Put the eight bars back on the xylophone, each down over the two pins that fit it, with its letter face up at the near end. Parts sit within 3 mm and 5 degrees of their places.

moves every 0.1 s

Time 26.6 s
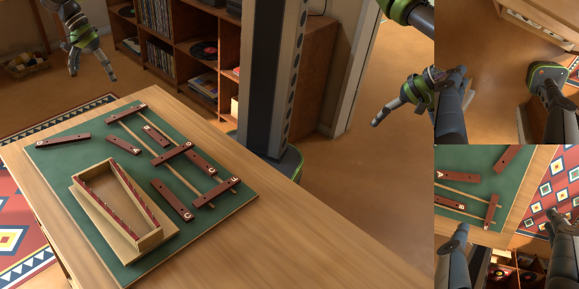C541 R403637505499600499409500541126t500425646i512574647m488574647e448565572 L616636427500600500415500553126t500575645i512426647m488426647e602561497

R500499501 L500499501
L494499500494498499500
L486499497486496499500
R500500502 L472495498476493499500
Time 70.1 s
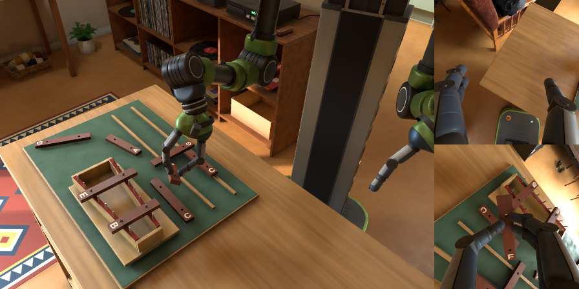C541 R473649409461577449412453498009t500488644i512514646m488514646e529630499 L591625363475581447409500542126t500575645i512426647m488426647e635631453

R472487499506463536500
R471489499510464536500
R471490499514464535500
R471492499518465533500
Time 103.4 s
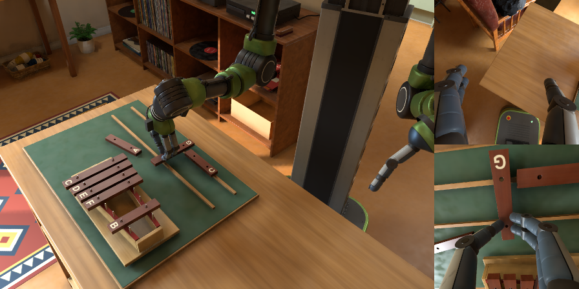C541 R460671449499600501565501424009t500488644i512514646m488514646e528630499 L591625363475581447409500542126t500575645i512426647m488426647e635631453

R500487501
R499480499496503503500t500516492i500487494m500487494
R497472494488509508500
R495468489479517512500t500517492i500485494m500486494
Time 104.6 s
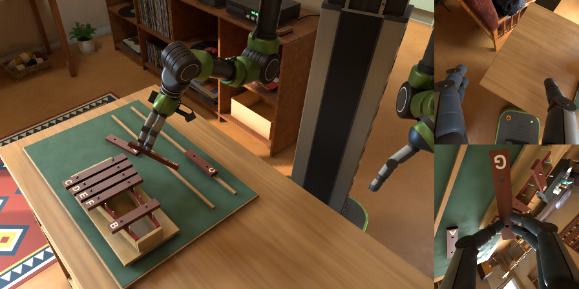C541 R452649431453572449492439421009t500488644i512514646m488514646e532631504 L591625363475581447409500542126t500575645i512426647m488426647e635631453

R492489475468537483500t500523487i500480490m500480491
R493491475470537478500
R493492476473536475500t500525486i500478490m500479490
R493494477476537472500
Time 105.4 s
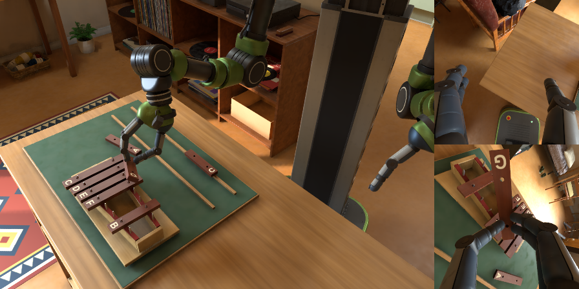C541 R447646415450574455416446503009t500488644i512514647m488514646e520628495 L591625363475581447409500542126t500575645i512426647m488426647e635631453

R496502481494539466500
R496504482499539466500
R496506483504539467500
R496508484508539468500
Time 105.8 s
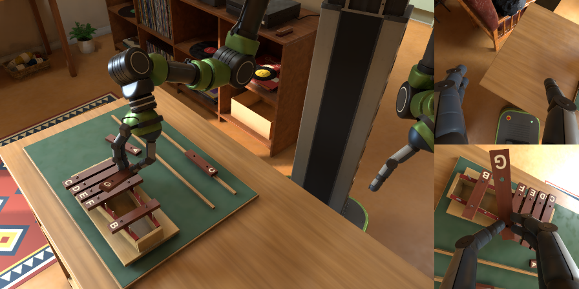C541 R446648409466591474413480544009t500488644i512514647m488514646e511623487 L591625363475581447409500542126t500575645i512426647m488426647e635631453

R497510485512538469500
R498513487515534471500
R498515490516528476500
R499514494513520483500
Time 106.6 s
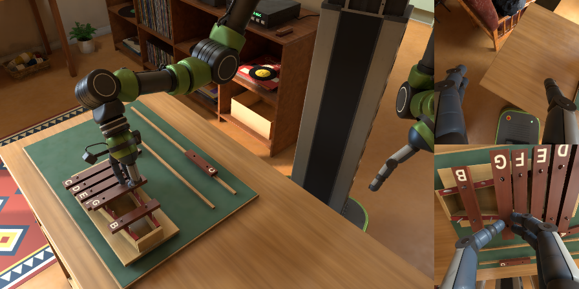C541 R445655405498600503437496577009t500488644i512514647m488514646e498612475 L591624364475581447409500542126t500575645i512426647m488426647e635631454

hold
R500499500
hold
hold
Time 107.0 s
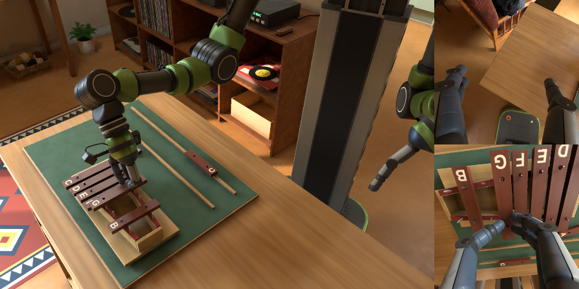C541 R445655405498600503437496577009t500488644i512514647m488514646e498612475 L591625363475581447409500542126t500575645i512426647m488426647e635631453

hold
R501500501499500500500
R501501500
R501503500
R501504500
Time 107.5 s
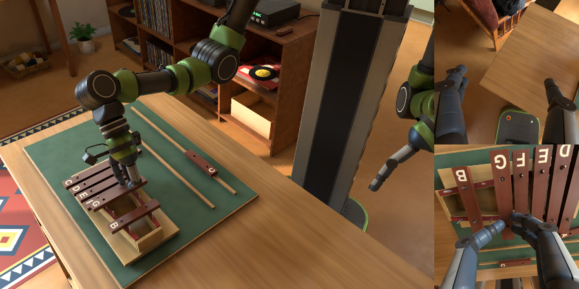C541 R445656405498600502437497577009t500488644i512514647m488514646e498612475 L591624364475581447409500542126t500575645i512426647m488426647e635631453

R501506501
R501506501
R501506501
R500506501
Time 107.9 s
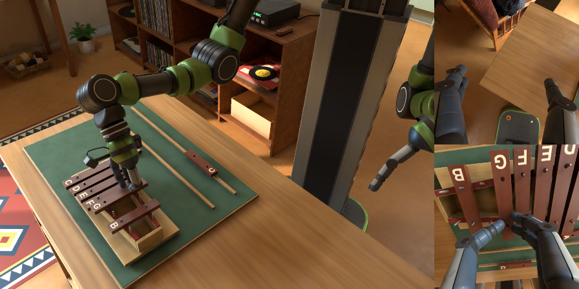C541 R445658405498600502437497577009t500488644i512514647m488514646e498612475 L591625363475581447409500542126t500575645i512426647m488426647e635631453

R500506501
R501506501
R501506501
R501506501
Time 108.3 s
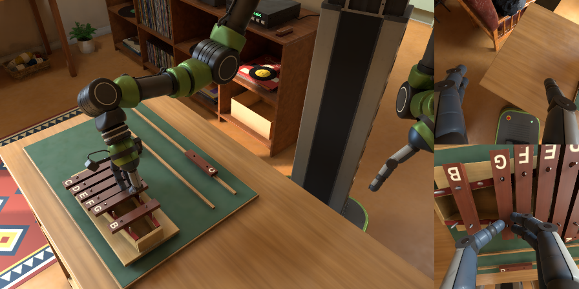C541 R445661405498600502436497577009t500488644i512514647m488514646e498613475 L591625363475581447409500542126t500575645i512426647m488426647e635631453

hold
hold
hold
R501499500t500526484i500477488
R501496500t500519490i500483492m500483492
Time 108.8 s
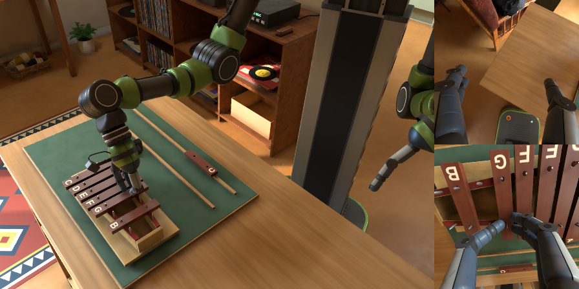C541 R445661405498600502437497577009t500488644i512514647m488514646e499613475 L591625364475581447409500542126t500575645i512426647m488426647e635631453

R500489500t500505497i500495497m500495497
R500482502499501501500t500494502i500504500m500503500
R497478512492505505500t500492502i500505500m500505500
R494478525484511510500t500491502i500506501m500506501
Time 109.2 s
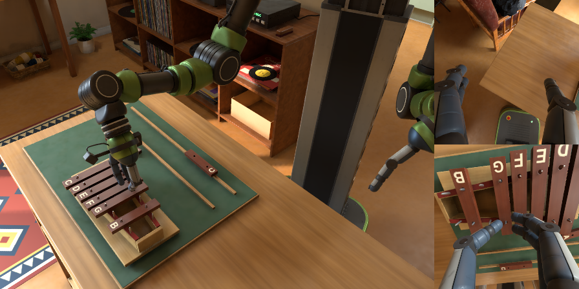C541 R444656406495600498439498579017t500483645i512517646m488517646e499614476 L591625363475581447409500542126t500575645i512426647m488426647e635631453

R489482542476520515500t500495501i500503501m500504501
R487487554472527517500t500499500i500501500m500501500
R485493565472534516500
R484498569474538512500
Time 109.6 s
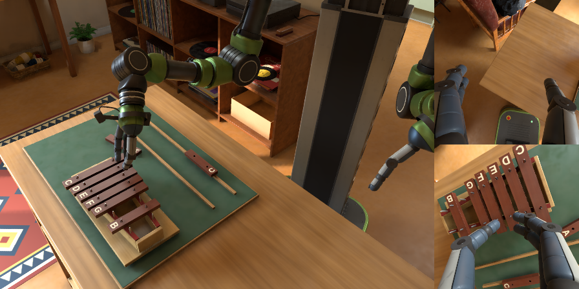C541 R439652423472592474465516592022t500480646i512519647m488519646e515627496 L591624364475581447409500542126t500575645i512426647m488426647e635631453

R483504572480541505500
R483509571485542498500
R481514570492542490500
R480519567498541483500
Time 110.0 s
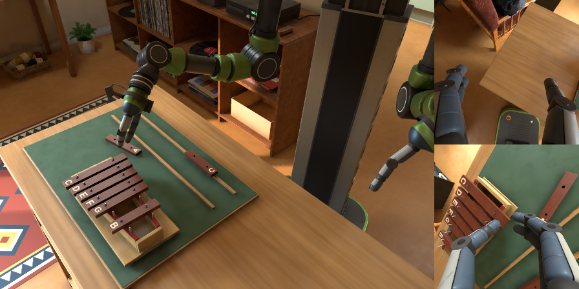C541 R433655446463590476511530595021t500480645i512519646m488518646e532631510 L591624364475581447409500542126t500575645i512426647m488426647e635631453

R479525562505538476500
R479529555509534471500
R481530543511526471500
R485528531511519474500
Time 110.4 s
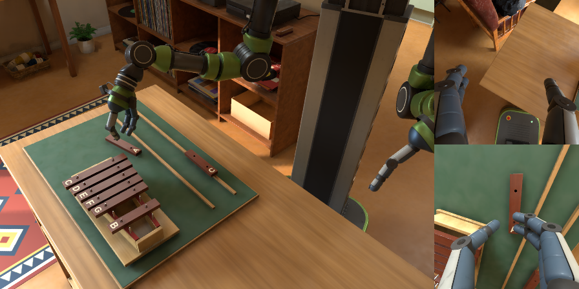C541 R428665464488599493551512585021t500480645i512519646m488518646e526630509 L591625363475581447409500542126t500575645i512426647m488426647e635631453

R491520518508511483500
R496511509
R500504504502502497500
hold
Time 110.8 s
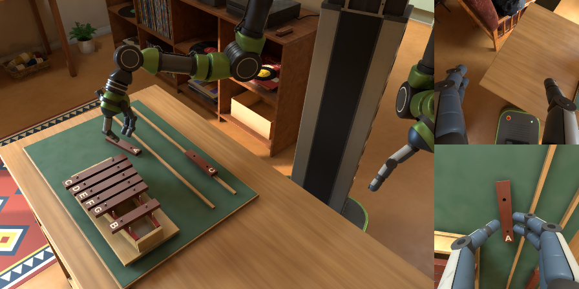C541 R426669467499600499558502581021t500480645i512519646m488518646e519629507 L591624364475581447409500542126t500575645i512426647m488426647e635631453

hold
hold
hold
R500504500
R500508500
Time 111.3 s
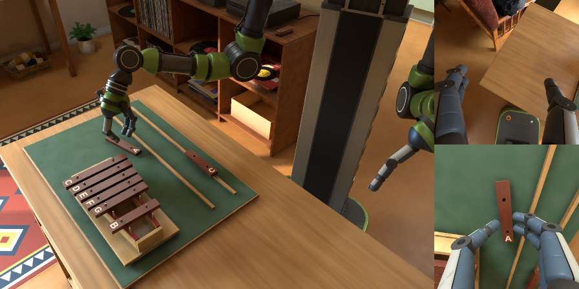C541 R426670467499600499558502581021t500480645i512519646m488518646e519629507 L591625364475581447409500542126t500575645i512426647m488426647e635631453

R501512501
R501512501
R501510501
R501507500
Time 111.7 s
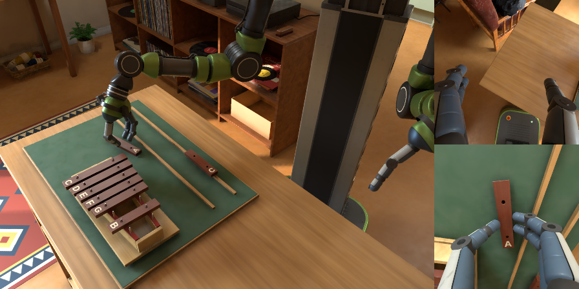C541 R426674468499600499558501581021t500480645i512519646m488518646e519629507 L591624364475581447409500542126t500575645i512426647m488426647e635631453

hold
hold
hold
Rt500504500i500496500m500497500
Rt500505500i500495500m500496500
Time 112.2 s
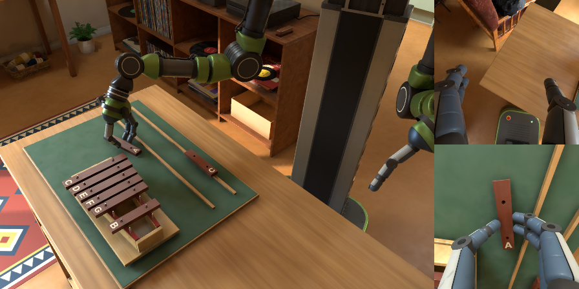C541 R426675467499600499558502581019t500482646i512517646m488517646e519629507 L591624364475581447409500542126t500575645i512426647m488426647e635631453

Rt500505500m500496500
Rt500499500i500498500m500496500
Rt500501500i500499500m500501500
Rt500506498i500496499m500497499
hold
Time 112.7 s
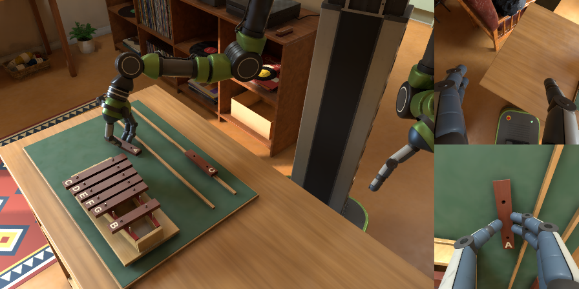C541 R426675467499600499558502581012t500486645i512514647m488515646e519629507 L591624364475581447409500542126t500575645i512426647m488426647e635631453

R500499501t500506498
Rt500504498i500496498m500496499
Rt500505498i500495498
R501499501t500506498m500496499
Rt500507497i500495498
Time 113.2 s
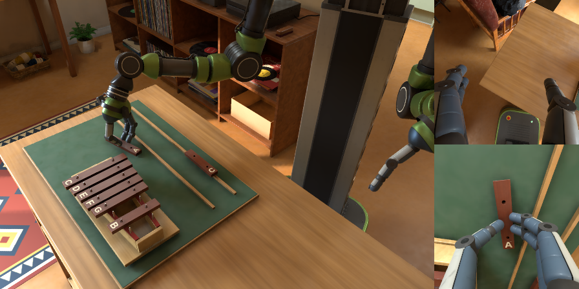C541 R426674467499600499558502581009t500487644i512513646m488513646e519629507 L591625363475581447409500542126t500575645i512426647m488426647e635631453

Rt500508497i500494498m500495498
Ri500493498m500494498
Rt500509496
Rt500510496i500492497m500493497
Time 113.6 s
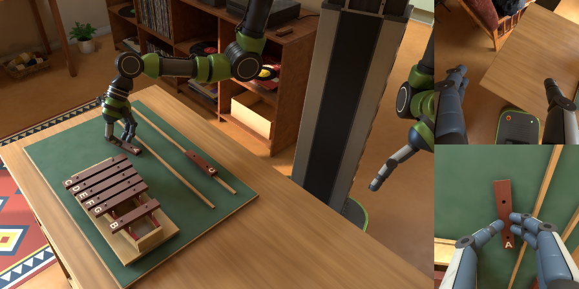C541 R426674467499600499558502581009t500487644i512513646m488513646e519629507 L591624364475581447409500542126t500575645i512426647m488426647e635631453

hold
R500498500t500512495i500490496m500491496
R500497500
R500495500t500513494i500489496m500490496
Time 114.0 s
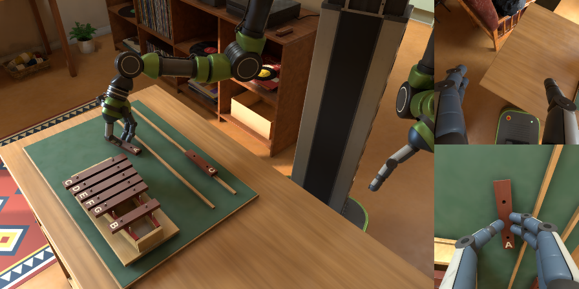C541 R426674467499600499558502581009t500487644i512513646m488513646e519629507 L591624364475581447409500542126t500575645i512426647m488426647e635631453

R501492501
R501489501t500515493i500488495m500489495
R501487501
R502482498499494503500t500516492i500487494m500488495
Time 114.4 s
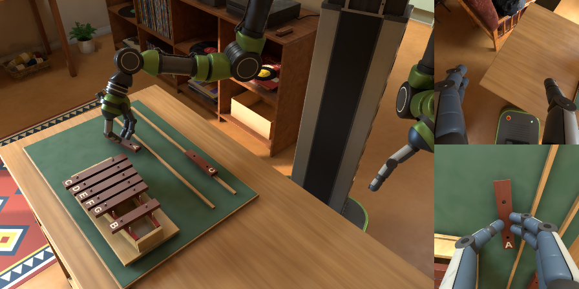C541 R426671467499600499558502582009t500487644i512513646m488513646e519629507 L591624364475581447409500542126t500575645i512426647m488426647e635631453

R505475494498484510500
R508472489498473516500t500518491i500485493m500486494
R511473485499463522500
R512476481500457524500t500519491i500484493m500485494
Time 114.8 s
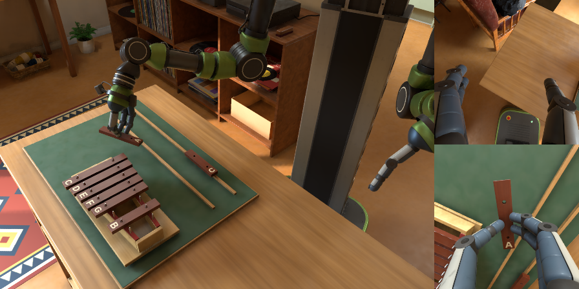C541 R428662463481598494528511595009t500487644i512513646m488513646e523630508 L591624364475581447409500542126t500575645i512426647m488426647e635631453

R512479479502454525500t500520490i500483493m500484493
R511481478504453525500
R510483477506453525500t500521489i500482492m500483492
R510484476508453525500
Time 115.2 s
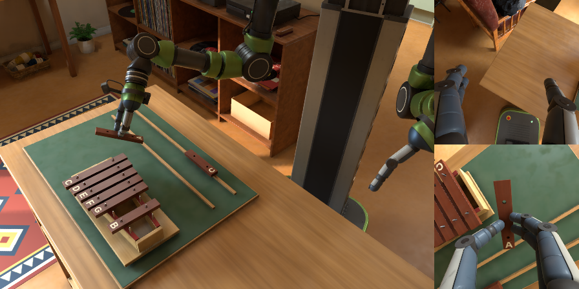C541 R431656456459590483472505596009t500488644i512513647m488513646e527630509 L591625364475581447409500542126t500575645i512426647m488426647e635631453

R510486476510454526500t500523488i500481491m500482492
R510487475512454526500
R510488474514455526500t500524487i500480490m500480491
R510488473516456526500
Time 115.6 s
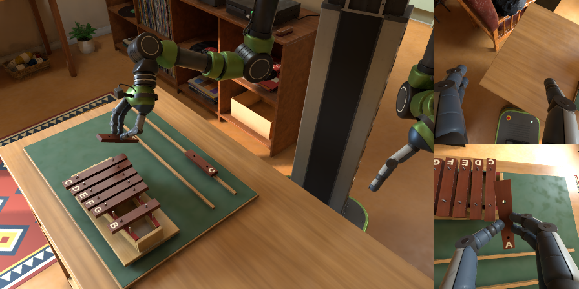C541 R433652447446579471430477568009t500488644i512513647m488513646e527630508 L591624364475581447409500542126t500575645i512426647m488426647e635631453

R509489473518457526500t500525485i500478489m500479490
R509490472520457526500
R509491471521458526500t500527484i500477488m500478489
R509492470523458526500
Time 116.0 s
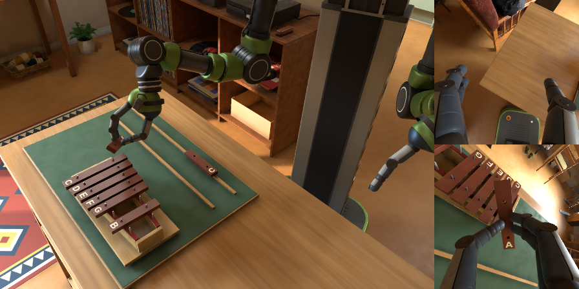C541 R436648437440569459420443519009t500488644i512513647m488514646e525630504 L591625363475581447409500542126t500575645i512426647m488426647e635631453

R509493470524459525500
R509494469525459525500
R509494468526460524500
R509496467528460523500
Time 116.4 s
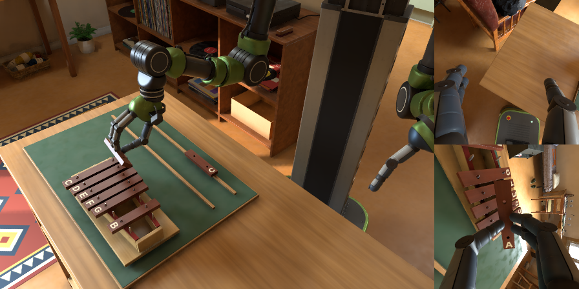C541 R438647426443566452443425465009t500488644i512513647m488514646e522629499 L591625363475581447409500542126t500575645i512426647m488426647e635631453

R508496467529460521500
R508498467530459518500
R508498466530459516500
R508500466531458513500
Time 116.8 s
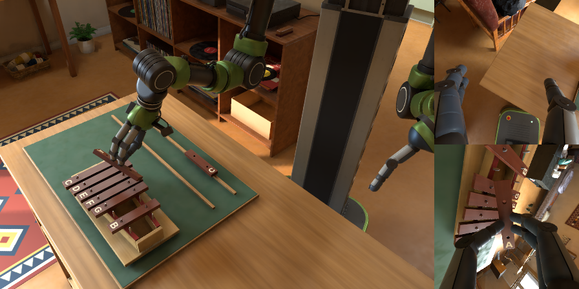C541 R440646414452572450485438423009t500488644i512513647m488514646e519626490 L591625363475581447409500542126t500575645i512426647m488426647e635631453

R508501466532458509500
R507503466533458504500
R506505467533458500500
R506507468534459494500
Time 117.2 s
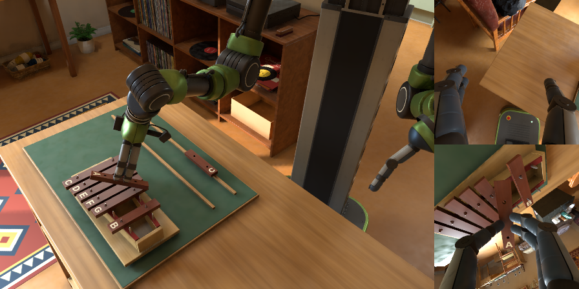C541 R442648403472588462530470409009t500488644i512513647m488514646e513620477 L591625363475581447409500542126t500575645i512426647m488426647e635631453

R505509470534461489500
R505511474532467486500
R504514479528474485500
R503513486521482487500
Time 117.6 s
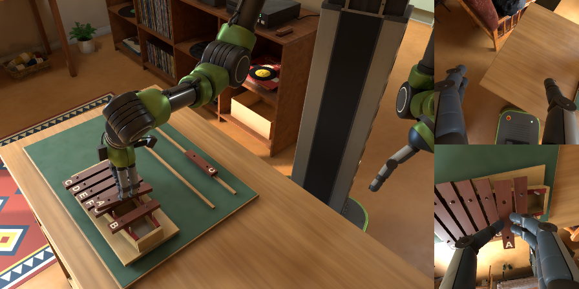C541 R444653394497599490559494420009t500488644i512514647m488514646e505606460 L591625363475581447409500542126t500575645i512426647m488426647e635631453

R502509494512490492500
R502504499
hold
hold
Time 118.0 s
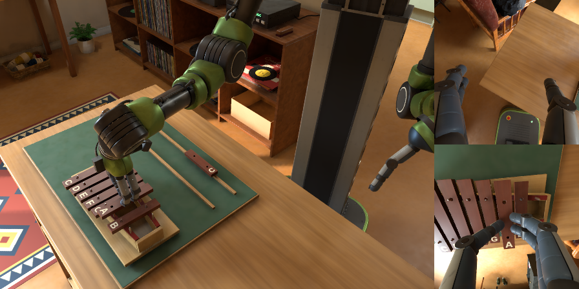C541 R445655394502600497564496423009t500488644i512514647m488514646e502600454 L591624364475581447409500542126t500575645i512426647m488426647e635631454

hold
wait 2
R500500501501500500500
R500501502501501499500
R500503502
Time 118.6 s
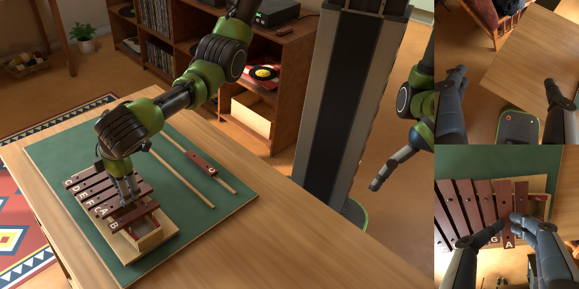C541 R444655393503600498564497423009t500488644i512514647m488514646e502599454 L591625363475581447409500542126t500575645i512426647m488426647e635631454

R500505502
R500506501500500500500
R500506501
R501506501
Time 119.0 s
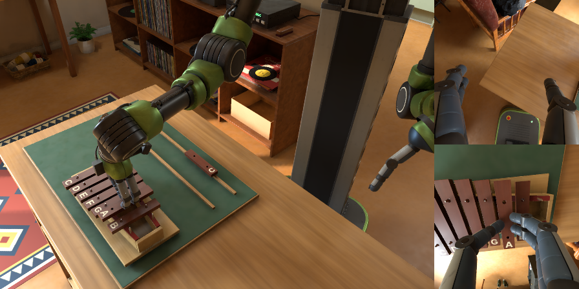C541 R444658394503600498563497423009t500488644i512514647m488514646e501599453 L591625363475581447409500542126t500575645i512426647m488426647e635631454

R501506501
R501506501
R500505501
R500505501
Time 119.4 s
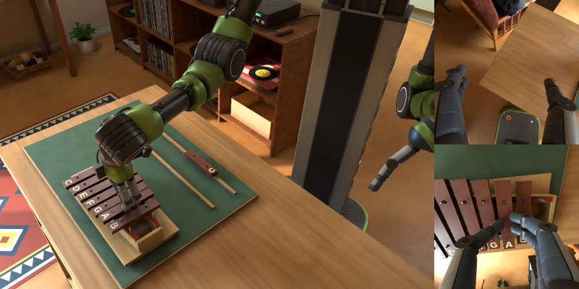C541 R444660394503600498563497423009t500488644i512514647m488514646e501599453 L591625363475581447409500542126t500575645i512426647m488426647e635631454

R500505502
R501504502
hold
R501500501
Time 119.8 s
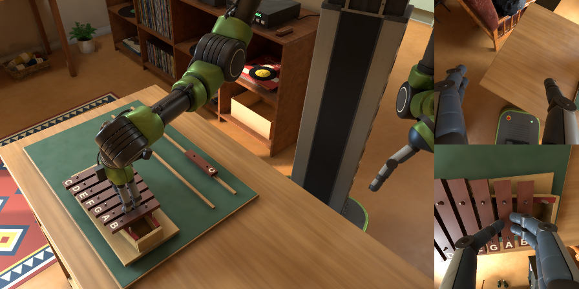C541 R444661394503600498563497423009t500488644i512513647m488514646e501599454 L591625363475581447409500542126t500575645i512426647m488426647e635631454

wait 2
R500498501t500525486i500478489m500479490
R500496501t500513494i500489495m500489495
R500489501t500498500i500501499m500501499
R501482501499499501500t500493501i500505500m500505500
R505479506496494506500t500491502i500506501m500506501
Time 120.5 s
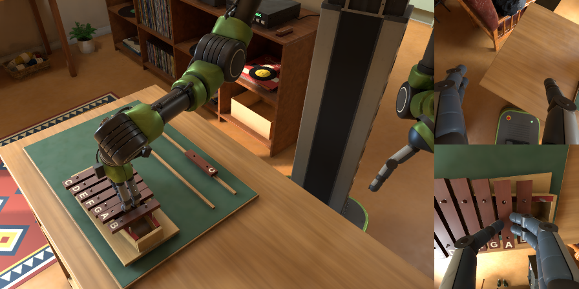C541 R444659394503600498564497423011t500486644i512514646m488514646e501599454 L591625363475581447409500542126t500575645i512426647m488426647e635631454

R510479511491489512500t500493502i500505501m500505501
R517484520487481518500t500497500
R522489528485475523500
R528495536486469525500t500501500
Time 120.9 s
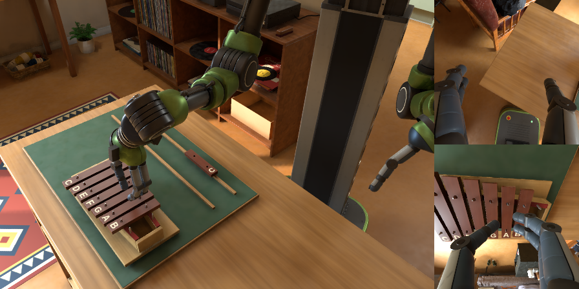C541 R448653398487598485577500436022t500480645i512519647m488519647e513615468 L591625363475581447409500542126t500575645i512426647m488426647e635631454

R532498542488465526500
R537502547493461525500m500499500
R539506551498459523500
R542509553503458519500
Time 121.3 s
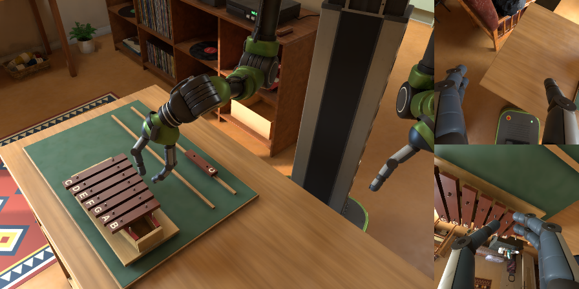C541 R459654412471590467594520472021t500481646i512519647m488519647e532630499 L591624364475581447409500542126t500575645i512426647m488426647e635631453

R543511554508458515500
R543513553514459509500
R542515552519460504500
R539516548524462498500
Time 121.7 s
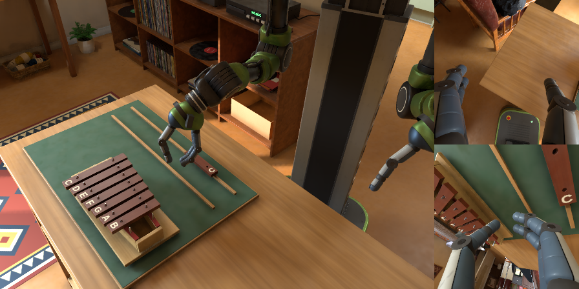C541 R474658429477591467592532522021t500481646i512519647m488518647e547631524 L591624364475581447409500542126t500575645i512426647m488426647e635631453

R536517544527465493500
R530518535527472490500
R523519527525478490500
R515516517518486492500
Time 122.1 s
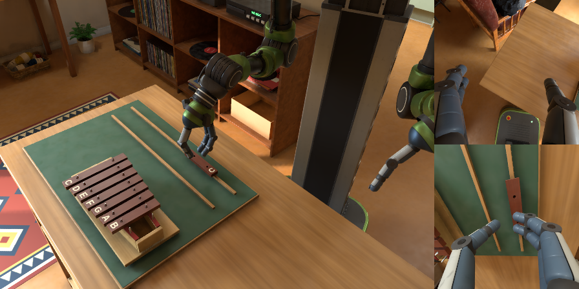C541 R485665442493599490580511559021t500481646i512519647m488518647e550630528 L591625363475581447409500542126t500575645i512426647m488426647e635631453

R508510509
R503505504
hold
hold
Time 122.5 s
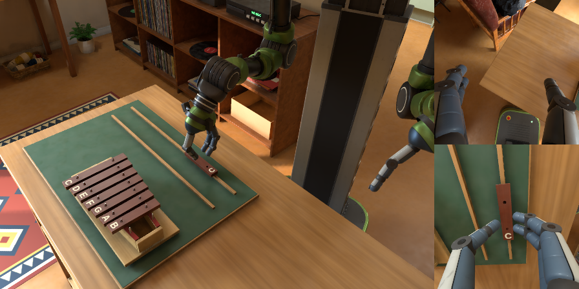C541 R487667444498600499576502564021t500481646i512519647m488518647e549630526 L591625363475581447409500542126t500575645i512426647m488426647e635631453

hold
R501504501
R501508501
R501512501
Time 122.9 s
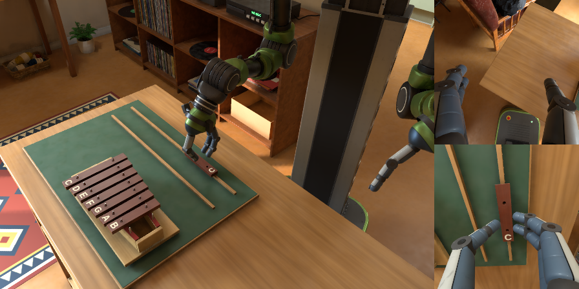C541 R487669444498600498577502564021t500481646i512519647m488518647e549630526 L591625363475581447409500542126t500575645i512426647m488426647e635631453

R501513501
R500511501
R500508501
hold
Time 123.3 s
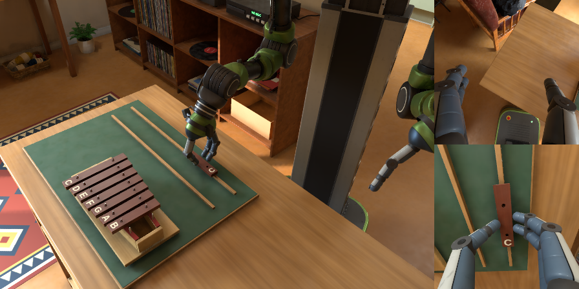C541 R487673444498600499577502564021t500481646i512519647m488518647e550630527 L591625363475581447409500542126t500575645i512426647m488426647e635631453

R500501500500500500500
hold
hold
hold
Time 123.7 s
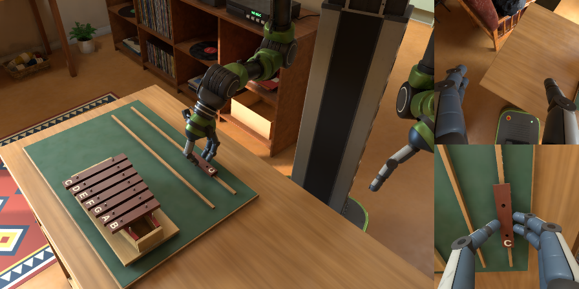C541 R487673444498600499577502564021t500481646i512519647m488518647e550630527 L591625363475581447409500542126t500575645i512426647m488426647e635631453

Rt500505500i500494500m500495500
hold
Rt500500499i500494500m500495500
Rt500505498i500495498m500496498
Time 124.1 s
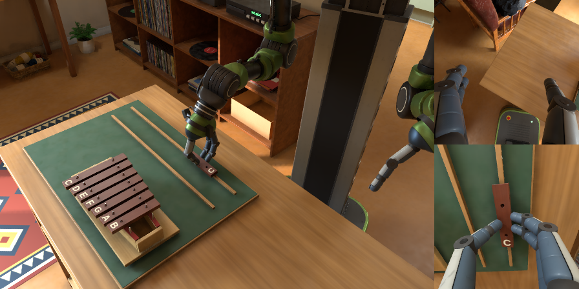C541 R487673444498600499577502564014t500483645i512514647m488514647e550630527 L591625363475581447409500542126t500575645i512426647m488426647e635631453

Rt500505498
R500499501t500507498i500496498m500497498
Rt500508498m500496499
Ri500495498
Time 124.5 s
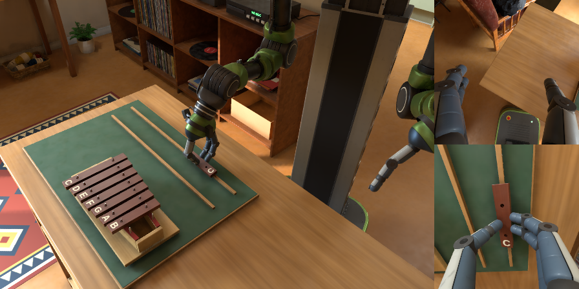C541 R487673444498600499577502564012t500485645i512514646m488513646e550630527 L591625363475581447409500542126t500575645i512426647m488426647e635631453

R501498501t500509497i500494498m500495499
Rm500494498
Rt500510496i500493498m500493498
R500499501
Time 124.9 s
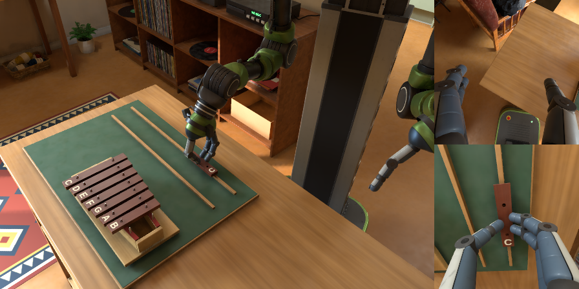C541 R487672444498600499577502564009t500487645i512513646m488513646e550630527 L591625363475581447409500542126t500575645i512426647m488426647e635631453

Rt500510496i500493497m500493497
Ri500492497m500492497
Rt500511495i500491496
Rt500512495m500491496
hold
R501498501t500513494i500489496m500490496
R501496501t500514493i500489495m500489495
